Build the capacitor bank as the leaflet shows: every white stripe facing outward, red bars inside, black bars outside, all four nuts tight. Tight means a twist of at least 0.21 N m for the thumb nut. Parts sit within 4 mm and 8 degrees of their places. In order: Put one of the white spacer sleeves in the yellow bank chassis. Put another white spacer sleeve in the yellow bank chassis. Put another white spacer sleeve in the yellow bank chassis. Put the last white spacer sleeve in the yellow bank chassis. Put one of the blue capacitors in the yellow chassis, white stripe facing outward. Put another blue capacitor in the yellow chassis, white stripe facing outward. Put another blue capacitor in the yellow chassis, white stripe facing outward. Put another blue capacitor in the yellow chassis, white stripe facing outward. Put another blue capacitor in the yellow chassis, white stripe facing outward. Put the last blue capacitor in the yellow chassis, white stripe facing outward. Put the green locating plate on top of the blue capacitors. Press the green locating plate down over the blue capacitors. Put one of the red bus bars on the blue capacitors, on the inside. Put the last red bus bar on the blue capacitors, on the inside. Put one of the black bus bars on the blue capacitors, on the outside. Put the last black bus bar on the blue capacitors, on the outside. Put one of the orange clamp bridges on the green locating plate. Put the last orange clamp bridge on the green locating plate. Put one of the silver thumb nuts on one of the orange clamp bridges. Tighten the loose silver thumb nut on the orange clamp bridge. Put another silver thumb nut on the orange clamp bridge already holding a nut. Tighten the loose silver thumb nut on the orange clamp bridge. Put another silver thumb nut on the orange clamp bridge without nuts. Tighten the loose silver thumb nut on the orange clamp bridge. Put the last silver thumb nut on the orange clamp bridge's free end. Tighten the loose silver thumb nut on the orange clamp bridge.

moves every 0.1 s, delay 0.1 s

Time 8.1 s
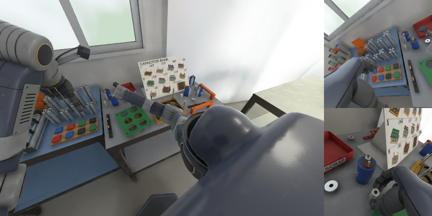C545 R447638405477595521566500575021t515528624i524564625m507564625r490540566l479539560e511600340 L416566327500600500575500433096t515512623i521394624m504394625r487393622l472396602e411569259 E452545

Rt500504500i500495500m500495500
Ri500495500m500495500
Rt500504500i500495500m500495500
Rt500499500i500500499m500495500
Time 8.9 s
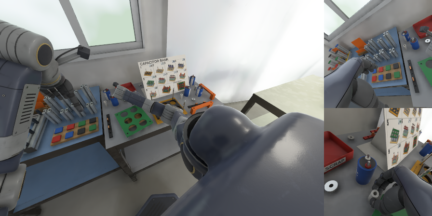C545 R447638405477595521566500575011t515531625i524559626m506556625r490540566l479539559e511600340 L416566327500600500575500433096t515512623i521394624m504394625r487393622l472396602e411569259 E452545

Rt501512497i499493498m500496498r500500497
Rm500496498r500500497l501501497
R501498498r500500497
R501489498r500500497l500500498
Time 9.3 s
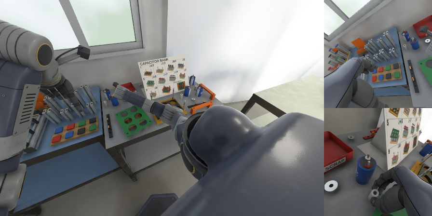C545 R447637405477595521566500575010t515532624i524559626m506556625r490540562l479540556e511600340 L416566327500600500575500433096t515512623i521394624m504394625r487393622l472396602e411569259 E452545

R502478499r500500497l500500498
R506466498500497500500
R513458496500495500500i498492498r500501497l500501498e514488509
R519454497500492500500e520487510
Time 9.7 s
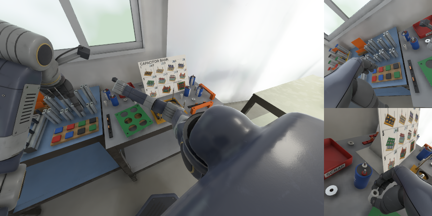C545 R450624404476595520564500577010t514532624i524559626m506556625r490540559l479540553e515597343 L416567327500600500575500433096t515512623i521394624m504394625r487393622l472396602e411569259 E452545

R525455498500490500500t502513496i498491497r500501498l500501498e525490508
R532463498500487500500t503514495m500495498r500501498e533496504
R538472497500484500500t503516495i498490496l500501499e541501500
R543480497500482500500r500501499l500501499
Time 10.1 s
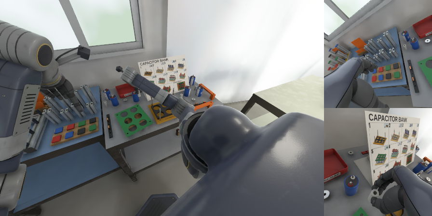C545 R465607404472595514544500590010t514533624i524559626m506556625r490542556l478541551e529595345 L416566327500600500575500433096t515512623i521394624m504394625r487393622l472396602e411569259 E452545

R543485496500483500500t503513496i498491496r499502499
R536490496500486500500t503511497i498491497m500496498
R525493497500490500500t503513496
R513496498500494500500t503515496i498490497m499495498
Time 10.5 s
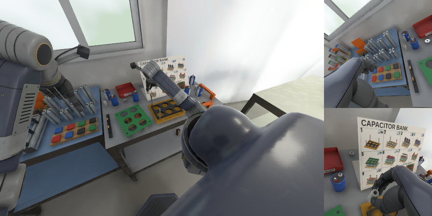C545 R478604403470595509528500596010t515533624i524559626m507556625r490543556l478542551e544598340 L416566327500600500575500433096t515512623i521394624m504394625r487393622l472396602e410569259 E452545

R505497498t502511497i499491497m499497499
hold
Rt502510497
hold
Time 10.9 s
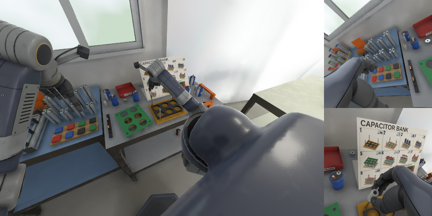C545 R479603403469595508526500597010t515533624i524559626m506556625r490543556l478542551e546598340 L416566327500600500575500433096t515512623i521394624m504394625r487393622l472396602e410569259 E452545

hold
R501500499500500499500
R501502500501500498500
R502504501501500498500
R502504500501500499500
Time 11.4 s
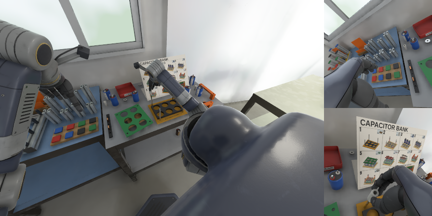C545 R480604403471595509526499597010t515532624i524559626m506556625r490543556l478542551e546598340 L416566327500600500575500433096t515512623i521394624m504394625r487393622l472396602e410569259 E452545

R501504500501500499500
R500504499
R500504498e502500499
R500504498
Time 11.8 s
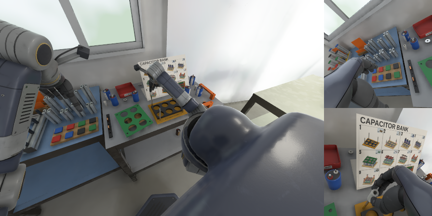C545 R480607404472596510526498597010t515532624i524559626m506556625r490543556l478542551e546599339 L416566327500600500575500433096t515512623i521394624m504394625r487393622l472396602e410569259 E452545

R501504499
hold
hold
R500499498
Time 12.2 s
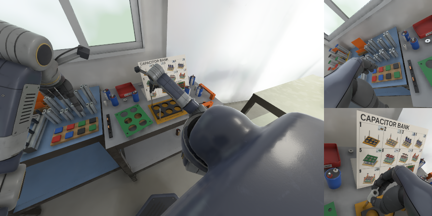C545 R480608404472596510526498597010t515532624i524559626m506556625r490543556l478542551e547600338 L416566327500600500575500433096t515512623i521394624m504394625r487393622l472396602e410569259 E452545

Ri498490496m500499499
hold
R500506498
R501517498
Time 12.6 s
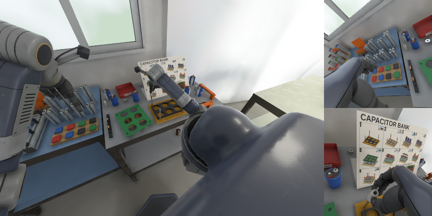C545 R480609404472596510526498597010t514532624i525558625m506556625r490543556l478542551e547601338 L416566327500600500575500433096t515512623i521394624m504394625r487393622l472396602e410569259 E452545

R501526498
R500536498t504512497m500496499
R499537499t504513496i497489496m500496498e502516486
R500535498t504515495i497488495m500496498e502514487
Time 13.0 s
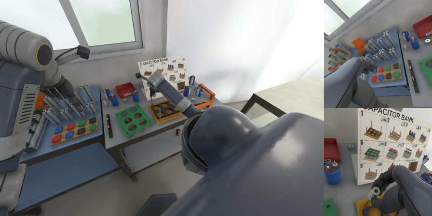C545 R480621404472596509526498597008t515533624i525559625m506554624r490543556l478542551e548608332 L416567327500600500575500433096t515512623i521394624m504394625r487393622l472396602e410569259 E452545

R500531497e500513488
R499527497t503510497i497490496m500500501e499511489
R499517498m500501501
R499507498i497488496
